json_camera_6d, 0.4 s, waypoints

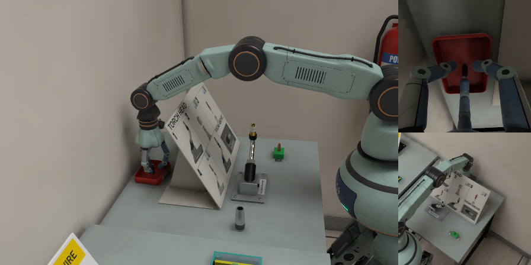R -156 114 1331, 4 89 45, 65 32 -69, 31, tips 0 -24 147, 20 12 147, -20 12 146. Base. Camera 722, -4 -90 -44
{"arm": {"position": [-0.156, 0.114, 1.331], "rotation": [0.757, -0.316, 0.571, 0.652, 0.316, -0.690], "gripper": 0.031, "thumb": [0.000, -0.024, 0.147], "index": [0.020, 0.012, 0.147], "middle": [-0.020, 0.012, 0.146]}, "base": [0.000, 0.000, 0.000]}

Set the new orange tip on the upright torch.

{"arm": {"position": [-0.160, -0.018, 1.267], "rotation": [0.758, -0.316, 0.571, 0.652, 0.315, -0.690], "gripper": 0.032, "thumb": [0.000, -0.025, 0.147], "index": [0.021, 0.012, 0.147], "middle": [-0.020, 0.012, 0.146]}, "base": [0.000, 0.000, 0.000]}
